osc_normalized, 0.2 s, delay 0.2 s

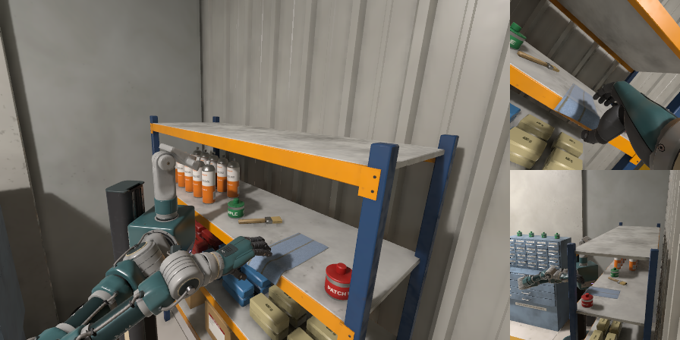R 372 -173 1085, 45 50 -74, 49 55 68, 69, tips 15 5 124, 21 89 125, 4 89 125, -13 90 122, -28 90 109. Camera 427 -751 1490, -9 97 -24, 99 10 3

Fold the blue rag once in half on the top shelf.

[0.035, 0.084, -0.105, 0.069, -0.048, 0.055, -0.44, 0.000, 0.000, 0.000, 0.000, 0.000, 0.000, 0.000, 0.000, 0.000, 0.000, 0.000, 0.000, 0.000, 0.000, 0.000]
